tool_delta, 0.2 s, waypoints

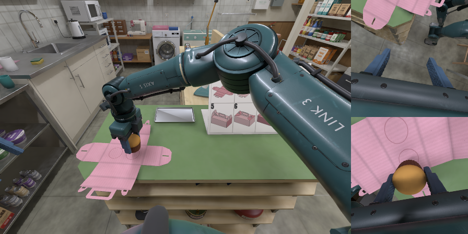R -153 393 331, -1 100 -2, 24 2 97, 58. L -432 321 200, 42 91 8, 18 0 -98, 76. Base. Head -6 39. Camera 1343, 0 64 77, 100 0 0

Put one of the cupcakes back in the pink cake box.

R510498520498499500497 L501500500500500500500 B500500500
